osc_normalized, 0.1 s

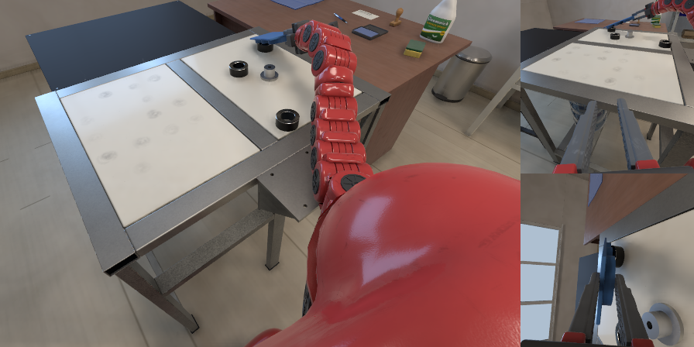R 772 -662 118, 86 -35 -36, -38 2 -93, 20. L 673 199 115, 31 -88 -35, -93 -36 9, 27. Camera 145 -48 478, 50 -40 -77, -62 -78 0

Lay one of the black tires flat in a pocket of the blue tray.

[-0.088, -0.015, 0.028, 0.008, 0.035, 0.020, 1.00, 0.000, 0.000, 0.000, 0.000, 0.000, 0.000, 0.32]
